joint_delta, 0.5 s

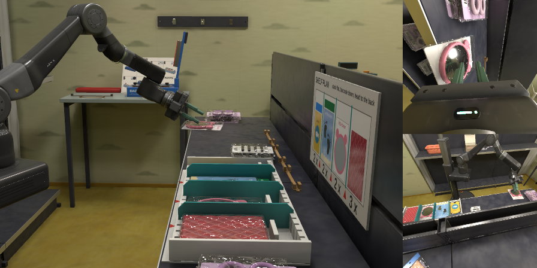R joints 18 63 53 105 -50 12, 726 -371 38, 25 -86 -46, 13 -44 89, 27. Torso joints 479. Base. Camera -819 -1061 342, 89 39 -22, 40 -92 0

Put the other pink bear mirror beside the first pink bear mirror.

R490494509482488515501 B500500500
